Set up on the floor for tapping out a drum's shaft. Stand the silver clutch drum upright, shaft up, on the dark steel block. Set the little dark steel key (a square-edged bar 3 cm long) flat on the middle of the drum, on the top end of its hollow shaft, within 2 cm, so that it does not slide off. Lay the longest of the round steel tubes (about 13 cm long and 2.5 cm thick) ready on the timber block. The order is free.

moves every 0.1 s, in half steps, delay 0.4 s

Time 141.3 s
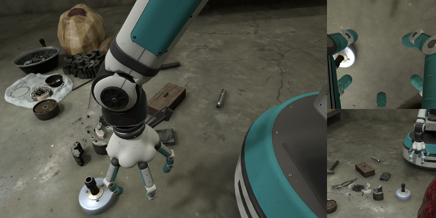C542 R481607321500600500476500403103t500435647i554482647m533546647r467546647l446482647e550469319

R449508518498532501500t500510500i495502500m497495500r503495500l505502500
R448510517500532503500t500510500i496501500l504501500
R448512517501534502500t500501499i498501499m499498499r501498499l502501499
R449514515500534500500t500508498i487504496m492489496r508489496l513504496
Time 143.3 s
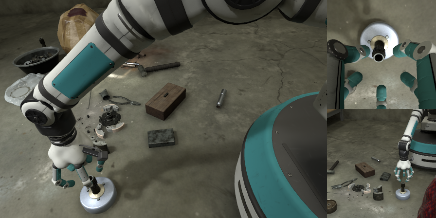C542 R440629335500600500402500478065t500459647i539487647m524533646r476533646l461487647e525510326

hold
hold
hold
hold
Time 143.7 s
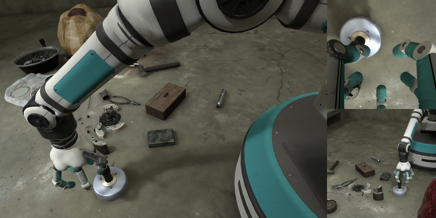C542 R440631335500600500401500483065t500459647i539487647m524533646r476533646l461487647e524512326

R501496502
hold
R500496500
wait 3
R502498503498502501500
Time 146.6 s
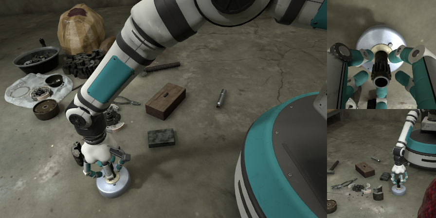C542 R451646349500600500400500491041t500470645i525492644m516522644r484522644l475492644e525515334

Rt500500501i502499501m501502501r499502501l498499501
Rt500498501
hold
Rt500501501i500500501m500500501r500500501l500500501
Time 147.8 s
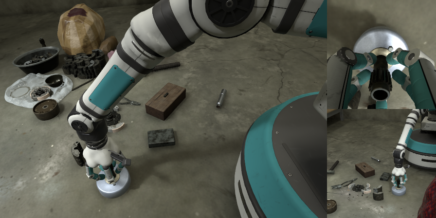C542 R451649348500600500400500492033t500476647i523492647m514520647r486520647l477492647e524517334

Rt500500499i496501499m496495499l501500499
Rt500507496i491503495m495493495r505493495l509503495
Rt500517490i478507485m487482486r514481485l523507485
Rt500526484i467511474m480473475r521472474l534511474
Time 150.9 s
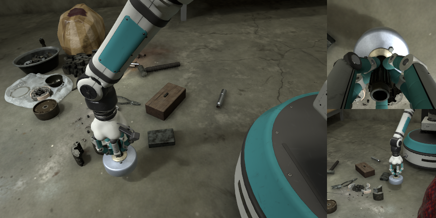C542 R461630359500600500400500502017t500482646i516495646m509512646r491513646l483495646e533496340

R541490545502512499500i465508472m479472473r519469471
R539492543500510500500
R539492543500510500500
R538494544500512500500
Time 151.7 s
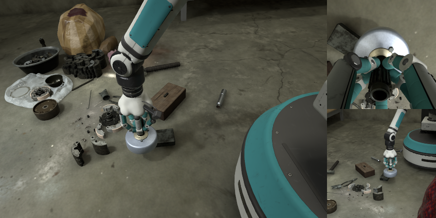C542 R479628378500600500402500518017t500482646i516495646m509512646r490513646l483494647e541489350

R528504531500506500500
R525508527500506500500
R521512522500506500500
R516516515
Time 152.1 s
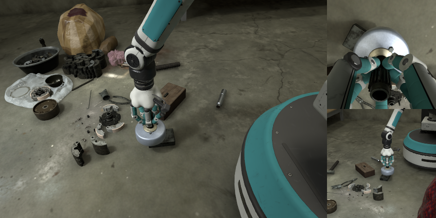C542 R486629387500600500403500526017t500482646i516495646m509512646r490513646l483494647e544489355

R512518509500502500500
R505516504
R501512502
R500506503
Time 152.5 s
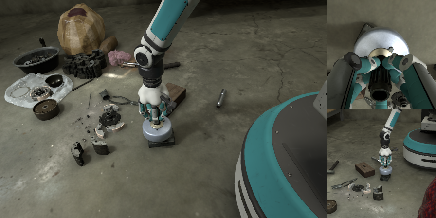C542 R491633393500600500405500530017t500482646i516495646m509512646r490513646l483494647e545491359

R500502500
R500496500
hold
hold
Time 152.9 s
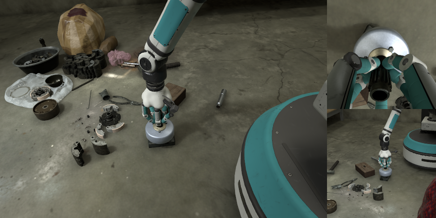C542 R492638394500600500405500530017t500482646i516495646m509512646r490513646l483494647e544494360

hold
R500494500
R502496499
R503498500
R501500502
R501500502
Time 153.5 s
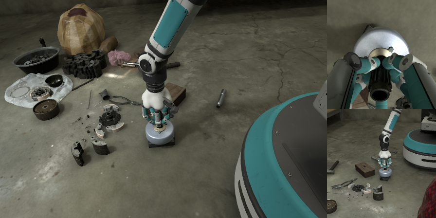C542 R492638394500600500405500530017t500482646i516495646m509512646r490513646l483494647e544495360

R501500502
R501500502
R501502502
R503502500
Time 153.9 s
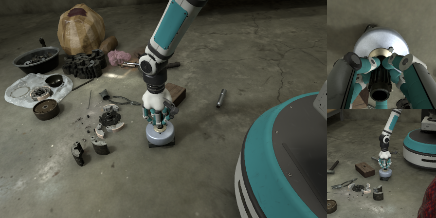C542 R492640394500600500405500530017t500482646i516495646m509512646r490513646l483494647e543495361

R500500500
R500498500
hold
hold
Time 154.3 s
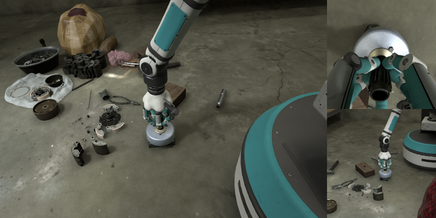C542 R493642394500600500405500530017t500482646i516495646m509512646r490513646l483494647e543497361

R500500500t500520488i473507481m484479482r515475480l528510480
Rt500507497i490503495m494492495r506491495l511504495
Rt500499500i500500501m500500501r500501500l500500501
Ri500499500m500501500l499500500
Rt500500499i500500499m500500499r500500499
Rt500500499i500500499m500500499r500500499l500500499
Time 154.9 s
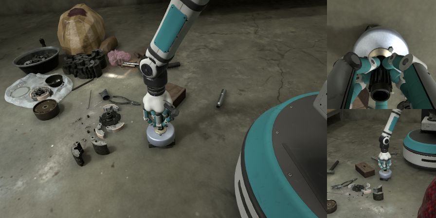C542 R492642395500600500405500530018t500482646i516495647m510513646r490513647l483494647e543497361

Rt500498499i502499499m502502499r498502499l498500499
Rt500494500i507498499m505507500r495507500l494498499
Rt500489500i512496499m508511500r492510500l489497499
Rt500488500i512496500m508511500r493510500l489497500
Ri509497500m506508500r494508500l491497500
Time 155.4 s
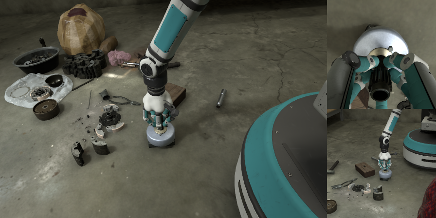C542 R492642395500600500405500530022t500479646i518494647m511514646r489515647l481493647e543497361

Rt500496500
R500496500i502499500
R500492500t500498500i503499500m502503500r498503500l497499500
R501488502t500498500
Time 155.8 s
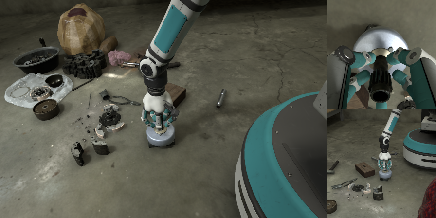C542 R492642395500600500405500530045t500468646i529491646m518524646r482524646l471491646e543498362

R500482500t500496500i504499500m502504500r498503500l496499500
R500476500t500498500m501502500l498499500
R502468499t500496500i505499500m502504500r498503500l496499500
R504462502t500498500i503499500m501502500l498499500
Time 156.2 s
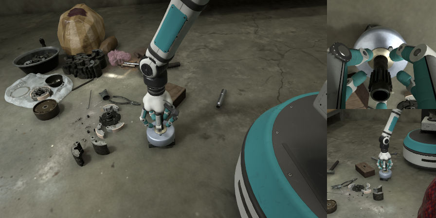C542 R492642395500600500405500530054t500465646i533489646m521528646r479528646l467489646e543497361

R501458502t500495500i505498500m503504500r497504500l495499500
R498454501t500498500i502499500m501502500r499502500l498499500
R498452501t500495500i504499500m503504500r497504500l495498500
R501454504500502500500t500498500i502499500m501502500r499502500l498499500
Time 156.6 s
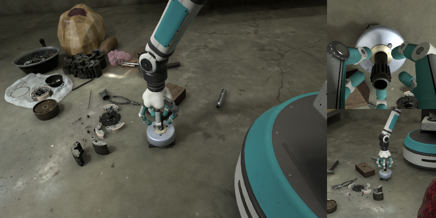C542 R493636395500600500405500530061t500461646i537488646m523531646r477531646l463488646e545492360

R502458513t500495500i505499500m503504500r497504500l495499500
R504466522500504500500t500498500i502499500m501502500r499502500l498500500
R503480530500506500500t500495500i505499500m503504500r497504500l495499500
R505494534500506500500t500498500i502499500m501502500r499502500l498499500
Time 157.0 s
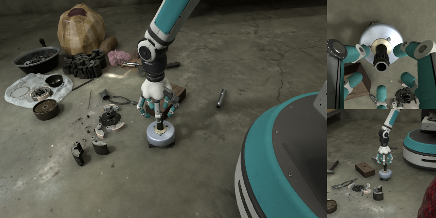C542 R492626395500600500405500531070t500457646i541487646m525535646r475535646l459487646e548486358

R505500531500504500500t500495500i505498500m503504500r497504500l495498500
R503502525500504500500t500498500i502499500m502501500r499502500l498499500
R500500517500504500500t500495500i505499500m503504500r497504500l495498500
R501498512t500496500i504499500m503504500r497504500l495499500
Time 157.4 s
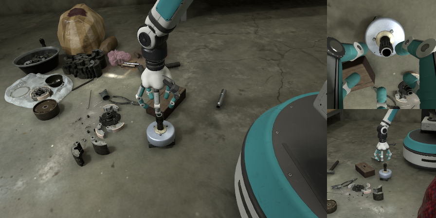C542 R493621401500600500406500534078t500453646i545486646m527538646r472538646l456486646e550485360

R502498506l496499500
hold
hold
hold
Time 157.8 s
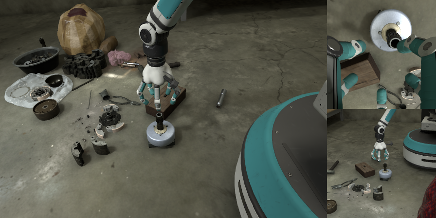C542 R494621405500600499407500537086t500449646i548484646m530541646r470541646l452484646e551486362

hold
hold
R502500499500502500500
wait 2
R500498500
hold
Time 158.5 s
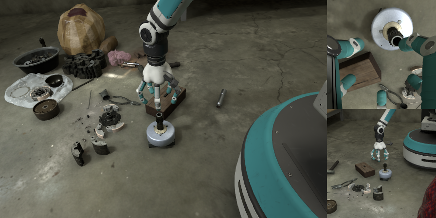C542 R494621406500600500407500537091t500446646i551484646m532544646r468544646l449484646e551486362

Ri501499501
Rt500494502i510496502m503504502r497504502l490497502
Rt500486503i528491501m510514503r490514503l473491501
Rt500471502i545486493m514519502r486519502l455485493
Rt500472499i542486488m518524498r482524498l457486488
Rt500479497i531490486l468490486
Rt500490497i517495490l483494490
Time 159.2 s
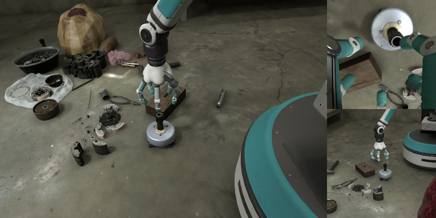C542 R494622406500600499407500537103t500440648i561480648m535548648r465548648l439481648e551486363

Ri510497493m503504499l490496492
Ri508498494l492497493
Ri505498495
Rt500505500m498498500r501498500
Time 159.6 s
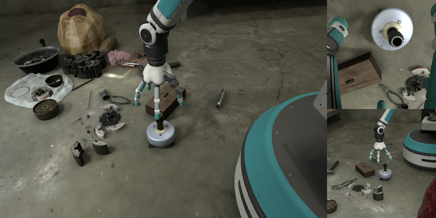C542 R494622406500600499407500537158t500412647i605466636m552571647r448571647l395466636e551486363

Rt500508500m496495500r503495500l499500499
R501496502t500511500m495493500r505493500
R501496504t500511500m494492500r506492500
R500498507t500508500m494492500r507492500
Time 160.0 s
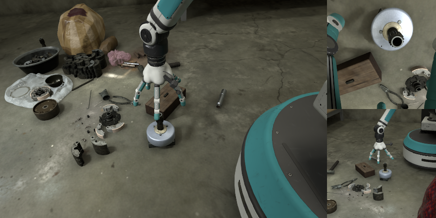C542 R494622406500600499407500537158t500411646i611464631m553572647r448572646l387463629e551486363

R502498509t500506500m494491500r507492500
R502496513501502502500t500504500m493491500r507491500
R502496516t500505500m493491500r507491500
R502498516500502500500t500506500m493491500r507490500
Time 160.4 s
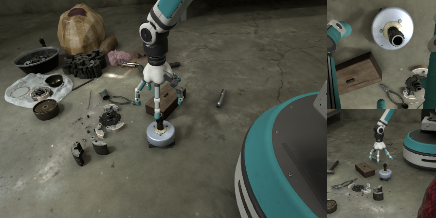C542 R494621407500600499407500537137t500425647i608465633m546563647r454562647l387463629e551487363

R503498518t500507500m493491500r507490500
R503498520500502500500t500508500m493490500r507490500
R502496523t500508500m493490500r507490500
R502498523500502500500t500508500m493490500r507491500
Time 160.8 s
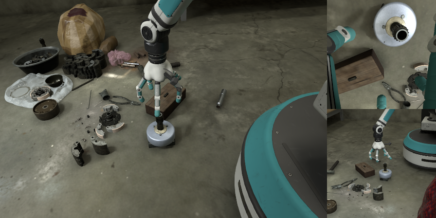C542 R494621410500600500408500539116t500431647i608465633m538552647r463552647l387463629e551487364

R502498526500504500500t500508500m493490498r507490497
R501500529t500508500m493490494r507490493
R503498530501502502500t500509500m493491490r506491490
R504496529501504502500t500510500m494491488r506492489
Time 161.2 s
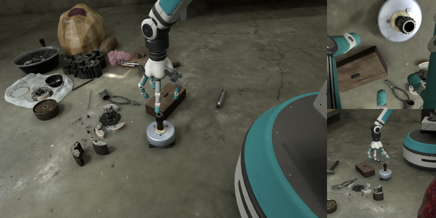C542 R495621415500600499408500540091t500440647i608465633m530541647r471540647l387463629e552489367

R503494530t500511496m494492491r506492492
R504496529502502499500t500512492m494492495r506491496
R505496531502504499500t500511489m494491498r506491498
R504498529500504500500t500510490m494491500r506491500
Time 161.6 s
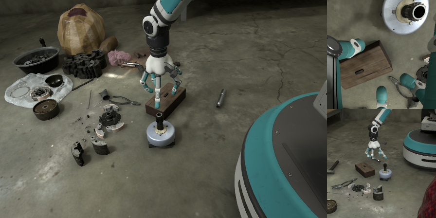C542 R495621422499600499409500542064t500451647i608465633m521529637r479529637l387463629e553492370

R503502530500504500500t500510493m497496500r503496499
R504504532t500509497m497496500r503496500
R505504534501504502500t500508499
R507506532t500506500
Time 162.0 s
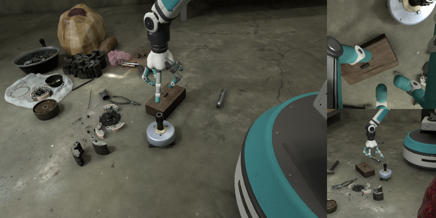C542 R496621428500600500410500544038t500466636i608465633m514519633r486519633l387463629e553495373

R505508531500504500500t500505500
R505510531t500501500
R503510530500504500500t500503498i503499497m498497498r502497498l502501502
R501512529t500502500i504499496m499500500r500500499l499500500
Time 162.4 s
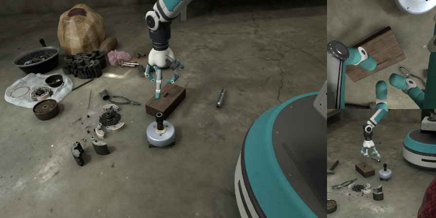C542 R497623436500600500412500547025t500476633i608465633m511515633r489515633l387463629e554499376

R503516528501502502500t500501499m499499499r501500499
R503520525501504502500t500504498i503499498m498498498r502498498l503501502
R503522518t500502501i502499498m501501501r499501501l500499500
R502524513502502499500t500501501i504499496r499501501l499500500
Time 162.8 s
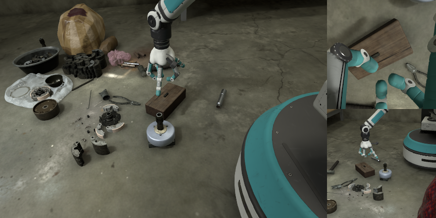C542 R498625442500600499413501549020t500479632i608465633m510514632r490513632l388464630e554506380

R501524512502504499500i503499497
R499524508
R500524507501502502500
R502526506501504502500
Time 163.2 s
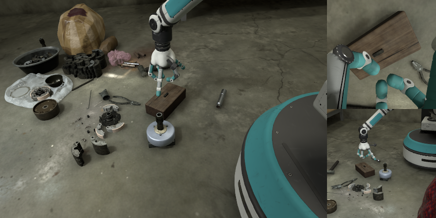C542 R499631447500600500414500551019t500482632i610464632m510514632r490514632l387463629e554512382

R501524504
R500524500500502500500
R500520500500502500500
R501518502500502500500
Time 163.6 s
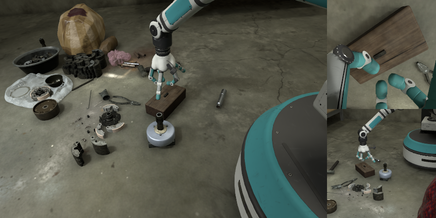C542 R499637449500600500415500553021t500481632i612464630m511515633r489515632l387464629e554518384

R500516503
R500514500501502502500
R499514498
R500510500500502500500
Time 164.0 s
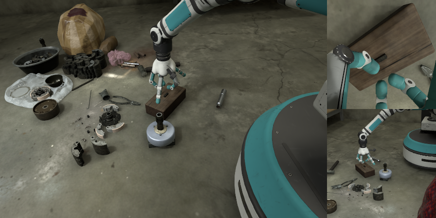C542 R499642449500600500416500555021t500481632i612464630m511515633r489515632l387464629e553523384

R502508499
R501506502
R501504502
R502502499
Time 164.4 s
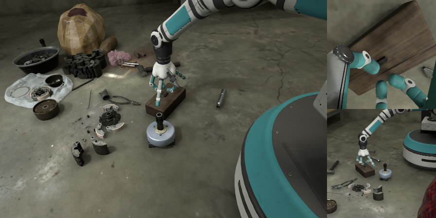C542 R499646449500600500417500556021t500481632i612464630m511515633r489515632l387464629e553526384

hold
hold
hold
R500500500
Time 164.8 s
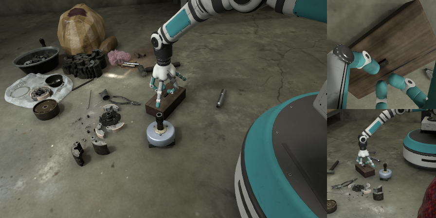C542 R499647449500600500417500556021t500481632i612464630m511515633r489515632l387464629e553527385

R500502500
R500504500
R501506502
R502508503
R502508503500502500500
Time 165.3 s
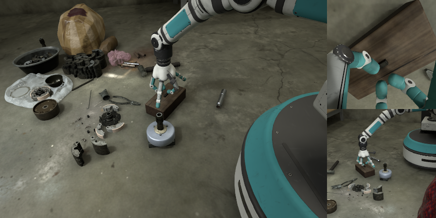C542 R499648449500600500417500556021t500481632i612464630m511515633r489515632l387464629e553528385

R501510502
R501510502
R501510502
R500510500
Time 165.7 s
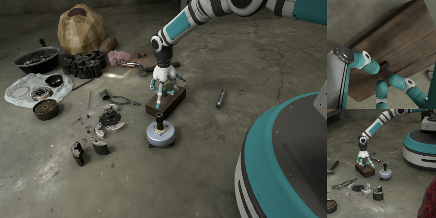C542 R499650449500600500417500556021t500481632i612464630m511515633r489515632l387464629e553530385

R500510500
R500506500
R499504498
R500502497
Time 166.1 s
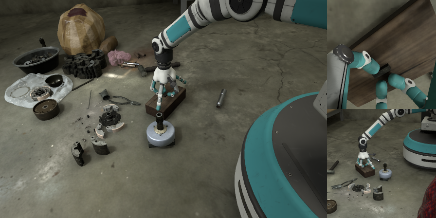C542 R499653450500600499418501557021t500481632i612464630m511515633r489515632l387464629e553533385

hold
hold
Rt500503500m498497500r502498500
Rt500505500m497496500r503496500
hold
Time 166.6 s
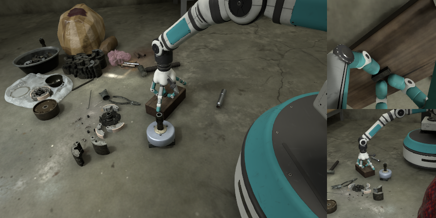C542 R499654450500600500418500557020t500481632i612464630m510515632r489515632l387464629e553534385

R502502499t500504501m498496501r502496501
Rt500504501m498496501r502497501
Rt500502501m497496501r503497501
Rt500501499m499500499r501500499
Rt500502497i498501502m498498497r502498497l503501503
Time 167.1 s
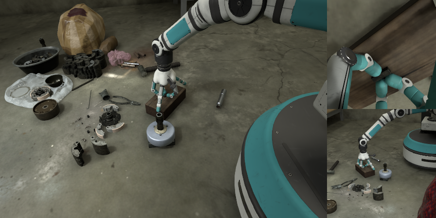C542 R499654450500600500418500557010t500487632i612464630m508511632r492511632l387464629e553534385

Rt500503497i494502505l506502505
hold
Ri494502505l506502505
Ri494502505l506502505
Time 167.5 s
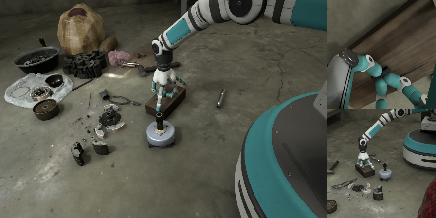C542 R499654450500600500418500557008t500487632i612464630m507510632r493510632l387464629e553534385

Ri494502505l506502505
Ri494502504l506502504
Ri494502504l506502504
R502500499
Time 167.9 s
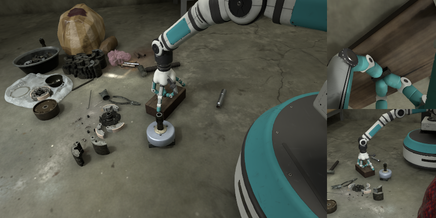C542 R499654450500600500418500557008t500488632i606466635m507509632r493510632l394466635e553534385

R500494497
R502488499i493501504l507501504
R500482500
R498478501i493502504m498497498l507501504
R498478501i495502503l506502503
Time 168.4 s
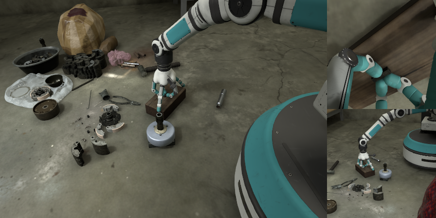C542 R499654449500600499418501557008t500488632i604467636m507509632r493510632l396467636e553534385

R500480500
R500480500i497501502r501497498l503501502
R500484500
hold
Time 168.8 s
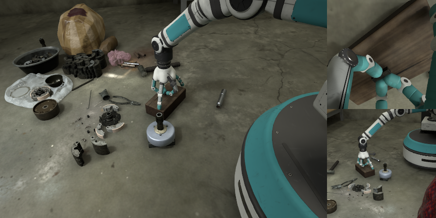C542 R499650450500600500418500557008t500488632i597469641m507509632r493510632l404469641e553530385

hold
R501494502
R503490500
R503486500
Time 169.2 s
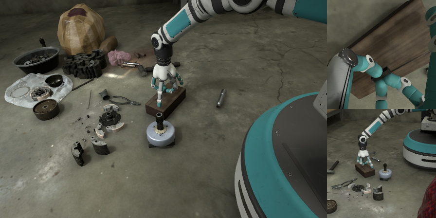C542 R499647450500600500418500557008t500488632i594470643m507509632r493510632l406470643e553528385

R500482500
R500476500
R499470498
R499464498
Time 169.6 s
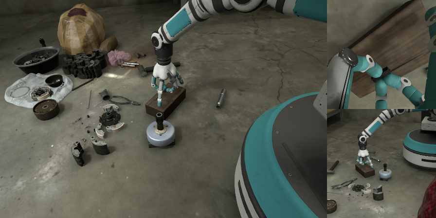C542 R499646450500600500418500557008t500488632i594470643m507509632r493510632l406470643e553526385

R499462496
R500458493
R499458488
R498456487
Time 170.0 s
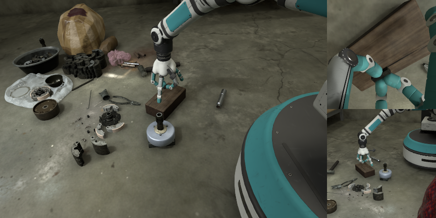C542 R499640450500600500418500557008t500488632i594470643m507509632r493510632l406470643e554521384

R500454483
R499452476
R496454468
R494458462
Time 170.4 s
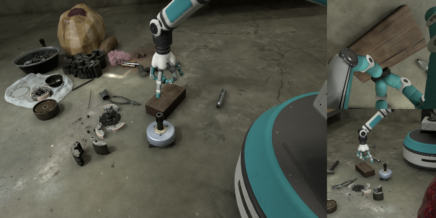C542 R499631447500600500418500557008t500488632i594470643m507509632r493510632l406470643e554513383

R496462458
R497466452
R495470446
R494476445
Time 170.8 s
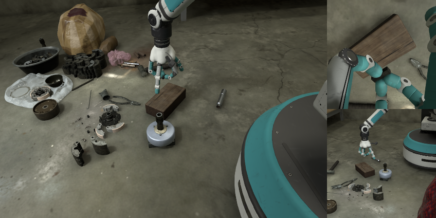C542 R498622441500600500418500557008t500488632i594470643m507509632r493510632l406470643e554502378

R494484442
R496490441
R498492440
R496494441
